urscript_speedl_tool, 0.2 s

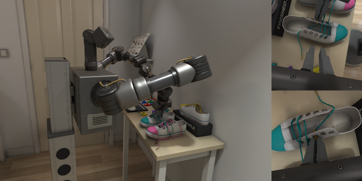R 177 423 1044, 3 90 43, 93 -18 31, 4. L 120 347 1157, 24 88 -42, -94 10 -32, 12. Base. Camera 507, 1 25 97, 100 -4 0

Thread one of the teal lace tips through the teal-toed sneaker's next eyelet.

speedl(in_tool([-0.004, 0.000, 0.007, 0.01, 0.72, 0.01]), a=5) # right
rq_move(242) # right
speedl(in_tool([0.109, -0.015, 0.163, 0.13, -0.24, 0.11]), a=5) # left
rq_move(226) # left
set_base([0.000, 0.000, 0.00])
